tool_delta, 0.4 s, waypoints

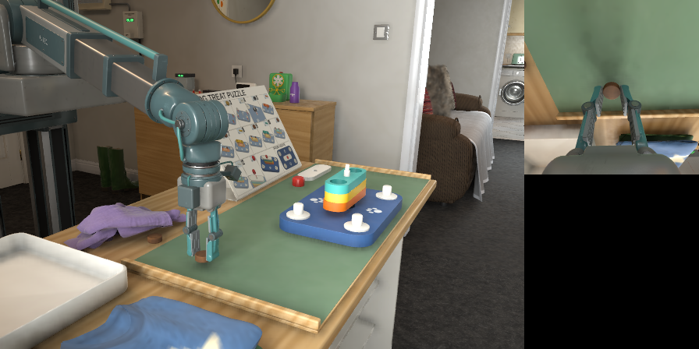R -100 348 748, 0 100 0, 87 0 -49, 28. Camera 389, 0 27 96, 100 -1 0

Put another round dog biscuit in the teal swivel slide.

R639557439500500500499
